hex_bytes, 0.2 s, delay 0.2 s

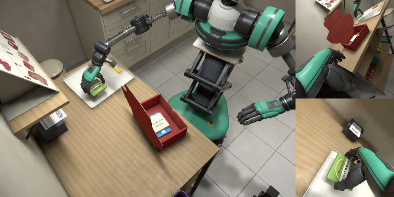R -302 890 750, 0 100 0, -71 1 -71, 85, tips 16 -3 124, 21 97 126, 4 98 125, -13 97 122, -28 94 107. L 415 797 486, -25 97 -2, 97 25 4, 83, tips 15 2 124, 21 -96 126, 4 -95 126, -12 -96 121, -28 -97 106. Base. Camera 1785, -2 80 60, 100 3 0

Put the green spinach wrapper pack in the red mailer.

85F79C7DA8027FE78044D800800800800800800800800800800800800800800800800800800800800800219800800800800800800800800800800800800800800800800800800
